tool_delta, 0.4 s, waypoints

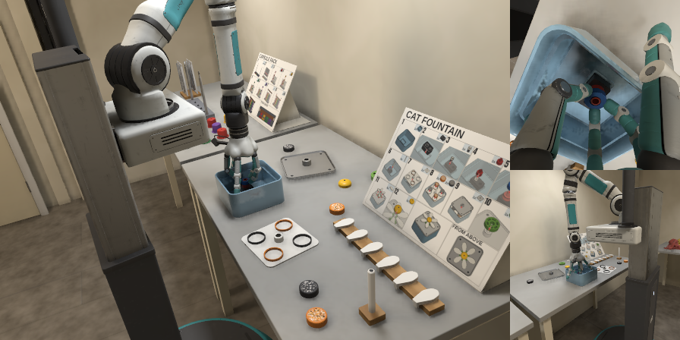R -120 623 1178, -3 100 -4, 99 4 10, 25, tips 0 -20 146, 99 -33 140, 12 17 146, -13 16 146, -98 -32 141. Base. Camera 686, -6 45 89, 99 14 0

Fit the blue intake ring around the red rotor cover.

R500500502499500499504t500496499i501500499m502502500r498502500l498499498 B500500500
